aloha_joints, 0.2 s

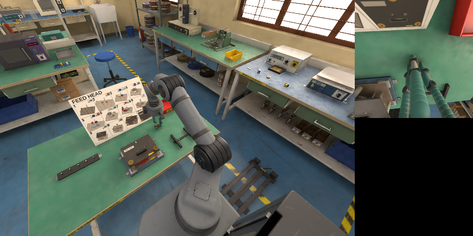R joints 57 -55 56 74 -16 58 -58, 603 -143 16, 0 0 -100, 66 -76 0, 25. Torso joints 726. Base. Camera 5 122 761, 56 -40 -72, -58 -81 0
[0.988, -0.962, 0.977, 1.297, -0.274, 1.017, -1.011, 0.20, 0.726, 0.000, 0.000, 0.000]

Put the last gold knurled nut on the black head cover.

[0.984, -0.970, 0.928, 1.318, -0.285, 1.051, -1.053, 0.13, 0.726, 0.000, 0.000, 0.000]
